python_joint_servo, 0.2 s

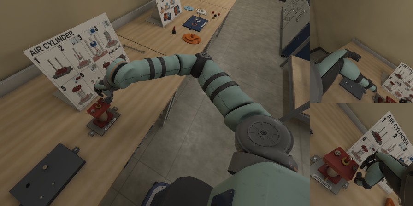R joints 74 63 -58 104 82 -87 84, 579 -206 118, 0 0 -100, 100 2 0, 5, tips 15 26 90, 16 52 91, 5 37 56. L joints 75 73 -26 134 -151 105 -65, 481 153 353, 52 -74 -43, -70 -66 27, 81, tips 13 10 103, 18 -89 104, 3 -89 105. Torso joints 231. Base. Camera 255 17 596, 24 -54 -81, -85 -52 10
right.servo_j([1.292, 1.099, -1.004, 1.814, 1.427, -1.516, 1.459])
right.gripper.move(0.005)
right.move_thumb(0.015, 0.026, 0.090)
right.move_index(0.016, 0.052, 0.091)
right.move_middle(0.005, 0.037, 0.056)
left.servo_j([1.302, 1.270, -0.448, 2.340, -2.630, 1.835, -1.143])
left.gripper.move(0.081)
left.move_thumb(0.013, 0.010, 0.103)
left.move_index(0.018, -0.089, 0.104)
left.move_middle(0.003, -0.089, 0.105)
torso.move(0.231)
base.move(0.000, 0.000, 0.000)

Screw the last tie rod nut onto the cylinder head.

right.servo_j([1.332, 1.027, -1.031, 1.807, 1.420, -1.572, 1.537])
right.gripper.move(0.006)
right.move_thumb(0.015, 0.026, 0.091)
right.move_index(0.015, 0.052, 0.091)
right.move_middle(0.005, 0.036, 0.061)
left.servo_j([1.294, 1.273, -0.442, 2.339, -2.626, 1.829, -1.144])
base.move(0.000, 0.000, -0.001)
